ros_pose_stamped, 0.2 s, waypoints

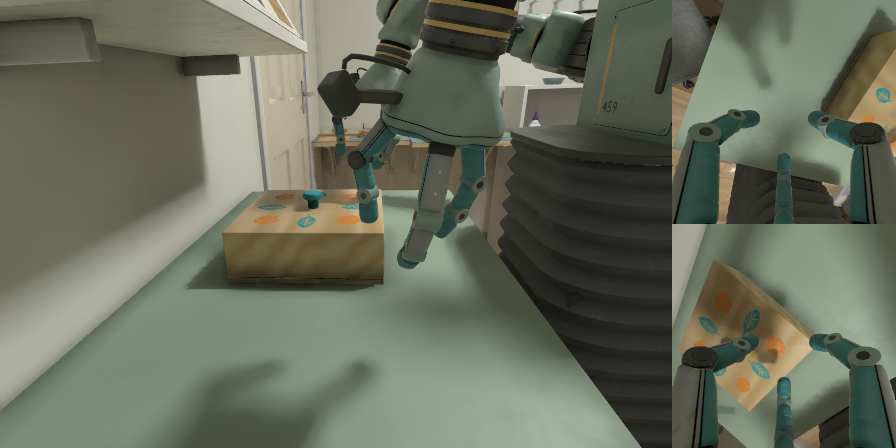R 473 -95 149, 29 2 -96, -95 -12 -29, 65, tips 0 -41 147, 36 21 147, -35 20 147. L 424 247 139, 20 -17 -97, 84 -48 26, 63, tips 0 39 147, 34 -20 147, -35 -20 147. Base. Camera 455 566 261, 10 -93 -35, -99 -10 -3
right_pose: {position: {x: 0.4729, y: -0.0954, z: 0.1486}, orientation: {x: -0.742, y: 0.654, z: -0.102, w: 0.105}}
right_gripper: {position: 0.0653}
right_thumb: {thumb_x: 0.0000, thumb_y: -0.0407, thumb_z: 0.1470}
right_index: {index_x: 0.0356, index_y: 0.0205, index_z: 0.1468}
right_middle: {middle_x: -0.0347, middle_y: 0.0202, middle_z: 0.1472}
left_pose: {position: {x: 0.4243, y: 0.2473, z: 0.1388}, orientation: {x: 0.859, y: 0.495, z: 0.045, w: 0.124}}
left_gripper: {position: 0.0633}
left_thumb: {thumb_x: 0.0000, thumb_y: 0.0394, thumb_z: 0.1465}
left_index: {index_x: 0.0344, index_y: -0.0195, index_z: 0.1467}
left_middle: {middle_x: -0.0346, middle_y: -0.0200, middle_z: 0.1468}
base: {forward: 0.0000, left: 0.0000, turn_left: 0.000}

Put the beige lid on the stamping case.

right_pose: {position: {x: 0.4365, y: -0.1482, z: 0.1574}, orientation: {x: -0.805, y: 0.578, z: -0.081, w: 0.106}}
right_thumb: {thumb_x: 0.0000, thumb_y: -0.0408, thumb_z: 0.1469}
right_index: {index_x: 0.0358, index_y: 0.0203, index_z: 0.1468}
right_middle: {middle_x: -0.0346, middle_y: 0.0202, middle_z: 0.1473}
left_pose: {position: {x: 0.4243, y: 0.2481, z: 0.1386}, orientation: {x: 0.859, y: 0.494, z: 0.046, w: 0.124}}
left_gripper: {position: 0.0630}
left_thumb: {thumb_x: 0.0000, thumb_y: 0.0397, thumb_z: 0.1464}
left_index: {index_x: 0.0355, index_y: -0.0206, index_z: 0.1466}
left_middle: {middle_x: -0.0355, middle_y: -0.0203, middle_z: 0.1464}
base: {forward: 0.0002, left: -0.0002, turn_left: 0.000}
